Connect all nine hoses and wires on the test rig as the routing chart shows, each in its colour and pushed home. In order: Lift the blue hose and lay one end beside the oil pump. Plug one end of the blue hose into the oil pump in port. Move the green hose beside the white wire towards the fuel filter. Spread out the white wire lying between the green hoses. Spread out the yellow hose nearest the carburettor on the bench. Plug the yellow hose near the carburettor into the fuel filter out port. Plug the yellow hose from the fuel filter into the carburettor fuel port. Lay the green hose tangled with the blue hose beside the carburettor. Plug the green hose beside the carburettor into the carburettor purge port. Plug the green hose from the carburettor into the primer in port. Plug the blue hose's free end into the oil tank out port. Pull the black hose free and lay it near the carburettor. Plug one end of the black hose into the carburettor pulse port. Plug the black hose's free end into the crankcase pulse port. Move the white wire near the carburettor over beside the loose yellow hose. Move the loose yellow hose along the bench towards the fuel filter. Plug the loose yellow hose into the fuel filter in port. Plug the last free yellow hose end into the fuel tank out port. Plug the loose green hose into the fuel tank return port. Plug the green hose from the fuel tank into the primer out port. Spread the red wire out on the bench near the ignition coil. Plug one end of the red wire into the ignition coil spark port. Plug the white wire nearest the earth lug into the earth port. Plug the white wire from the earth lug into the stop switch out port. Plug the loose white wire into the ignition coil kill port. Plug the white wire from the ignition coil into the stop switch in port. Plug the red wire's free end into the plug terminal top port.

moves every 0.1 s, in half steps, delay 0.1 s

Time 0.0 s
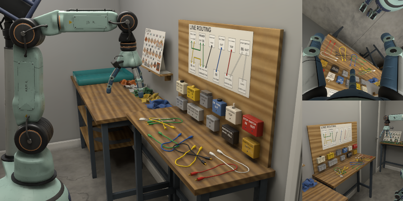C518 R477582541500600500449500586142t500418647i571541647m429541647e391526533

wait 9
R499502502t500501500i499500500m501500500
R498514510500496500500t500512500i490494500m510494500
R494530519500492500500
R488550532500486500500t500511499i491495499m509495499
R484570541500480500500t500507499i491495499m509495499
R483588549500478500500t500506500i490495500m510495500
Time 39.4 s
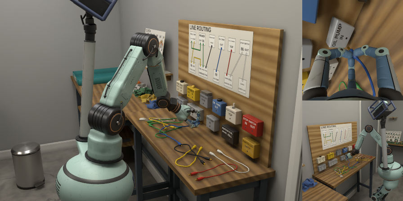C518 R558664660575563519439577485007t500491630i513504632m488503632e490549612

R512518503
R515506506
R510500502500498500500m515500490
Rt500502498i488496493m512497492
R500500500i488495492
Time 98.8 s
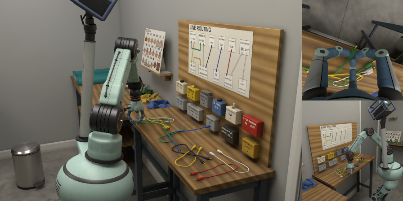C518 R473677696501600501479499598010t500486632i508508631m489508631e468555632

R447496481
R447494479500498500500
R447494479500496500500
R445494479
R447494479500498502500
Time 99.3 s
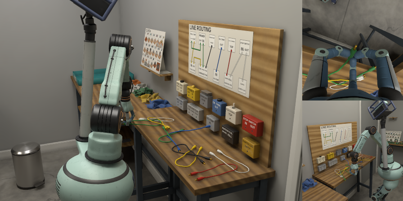C518 R457675690501600500476500597010t500486632i508508631m489508631e461551629

R447494479500498502500
R449494480
R459496482500498500500
R472498487
R485498492
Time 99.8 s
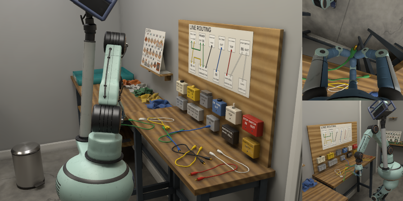C518 R444674685500600500475500597010t500486632i508508631m489507631e455548626

hold
hold
hold
R500486502
R500468502
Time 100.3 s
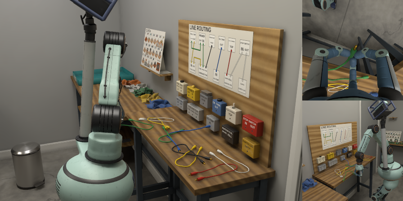C518 R443673684500600500475500597010t500486632i508508631m489507631e454547626

R501448502500502500500
R503432505
R503418505500502500500
R503410505500504500500
R503408503498504500500t500506497i496495497m506495496
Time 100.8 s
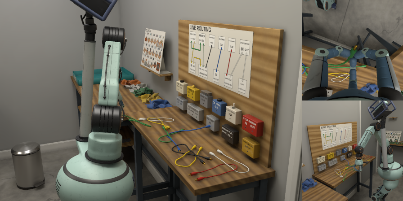C518 R443656685500600501476499597010t500486632i508508631m489507631e455541618

R505408503498504500500t500507496i495494495m507494495
R504420501500504500500t500508496i494493495m508494494
R502454500i494493494
R500486500t500506497i496494496m506495495
Ri497495496m505495495
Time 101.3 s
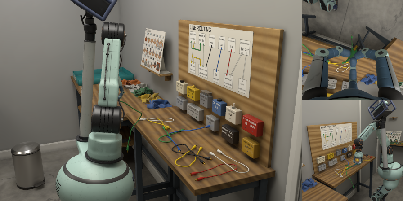C518 R444637686500600501479499598009t500486632i508508631m490508632e456536608

Rt500505498i498495497m504495496
hold
hold
hold
hold
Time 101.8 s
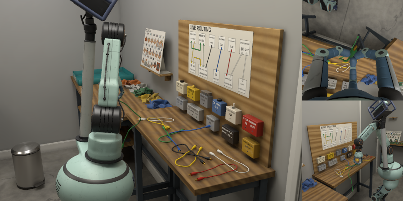C518 R444637686500600501479500598009t500486632i508508631m490507632e456536608

hold
hold
hold
hold
hold
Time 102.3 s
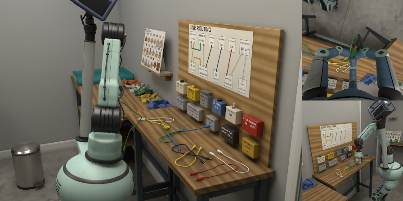C518 R444637686500600500479500598009t500486632i508508631m490507632e456536608

hold
hold
hold
hold
hold
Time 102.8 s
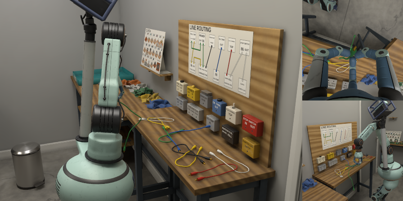C518 R444637686500600500479500598009t500486632i509508631m490506631e456536608

hold
Rt500505496m504498496
hold
hold
hold
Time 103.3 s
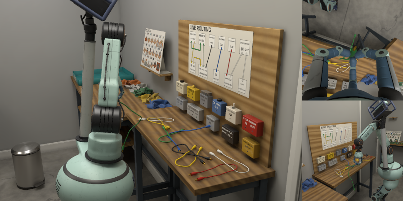C518 R444637686500600500479500598009t500486632i509508631m490507631e456536608

hold
hold
Ri496494496m504497498
hold
hold
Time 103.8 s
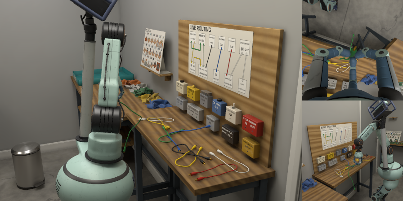C518 R444637686500600500479500598009t500486632i509508631m490507631e456536608

hold
hold
hold
hold
hold
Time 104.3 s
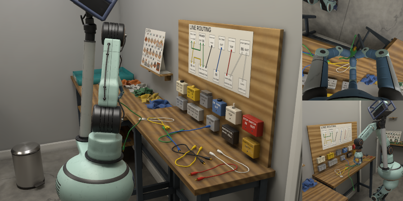C518 R444637686500600500479500598009t500486632i509508631m490507631e456536608

hold
hold
hold
hold
hold
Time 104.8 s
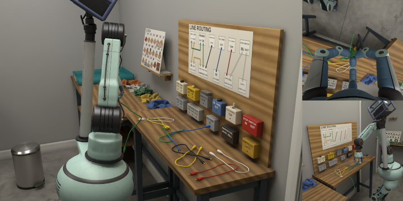C518 R444637686500600500479500598009t500486632i509508631m490507631e456536608

hold
hold
hold
hold
Rt500505498i495494495m504498497
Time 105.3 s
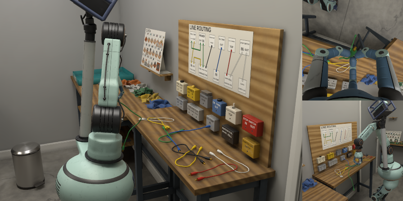C518 R444637686500600500479500598009t500486632i509508631m490507631e456536608

hold
hold
hold
hold
hold
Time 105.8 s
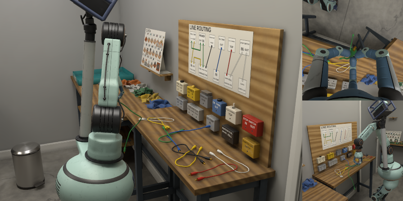C518 R444637686500600500479500598009t500486632i509508631m490507631e456536608

hold
hold
hold
hold
hold
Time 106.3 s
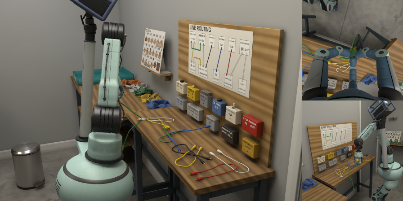C518 R444637686500600500479500598009t500486632i509508631m490507631e456536608

hold
hold
Ri494494494m503498498
hold
hold
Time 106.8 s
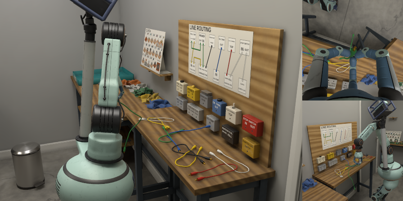C518 R444637686500600500479500598009t500486632i509508631m490507632e456536608

hold
hold
hold
hold
hold
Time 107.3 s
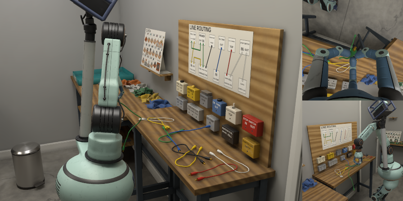C518 R444637686500600500479500598009t500486632i509509631m490507632e456536608

hold
hold
hold
hold
hold
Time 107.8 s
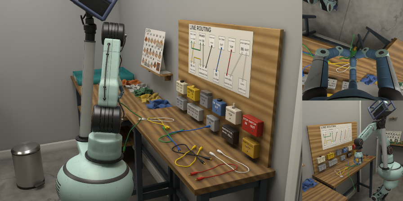C518 R444637686500600500479500598009t500486632i509509631m490507632e456536608

hold
hold
hold
R502500500
R514500503500506500500
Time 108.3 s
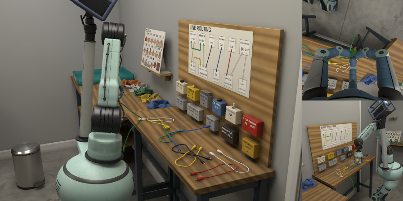C518 R444637686500600500479500598009t500486632i509509631m490507632e456536608

R528500505500512500500i494493494m503499498
R548502507500518500500
R562500509500524500500
R574496509500530500500
R582492509498534500500
